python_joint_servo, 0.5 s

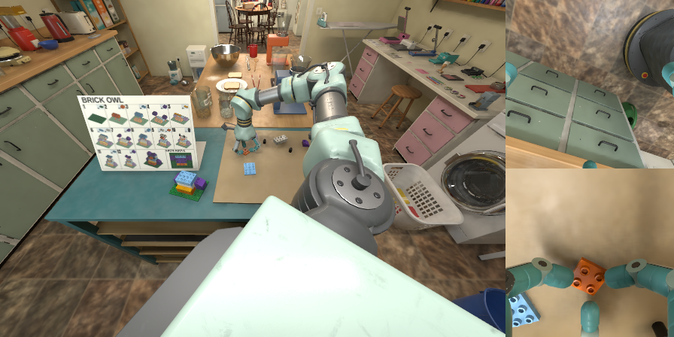R joints 97 72 -120 91 -110 78 -86, 433 -506 882, 0 0 -100, -14 -99 0, 33, tips 0 -25 133, 21 12 133, -21 12 132. L joints 104 80 -85 117 -128 133 -101, 359 428 1095, 0 0 -100, 0 -100 0, 142, tips 0 82 147, 71 -41 147, -71 -41 147. Torso joints 404. Base. Head -54 50. Camera 70 -62 1435, 38 -52 -77, -81 -59 0
right.servo_j([1.692, 1.257, -2.099, 1.586, -1.923, 1.367, -1.507])
right.gripper.move(0.033)
right.move_thumb(0.000, -0.025, 0.133)
right.move_index(0.021, 0.012, 0.133)
right.move_middle(-0.021, 0.012, 0.132)
left.servo_j([1.815, 1.400, -1.485, 2.046, -2.239, 2.328, -1.755])
left.gripper.move(0.142)
left.move_thumb(0.000, 0.082, 0.147)
left.move_index(0.071, -0.041, 0.147)
left.move_middle(-0.071, -0.041, 0.147)
torso.move(0.404)
base.move(0.000, 0.000, 0.000)
head.move(-0.941, 0.873)

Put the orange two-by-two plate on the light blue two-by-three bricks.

right.servo_j([1.677, 1.253, -2.097, 1.578, -1.918, 1.350, -1.504])
right.move_middle(-0.021, 0.013, 0.133)
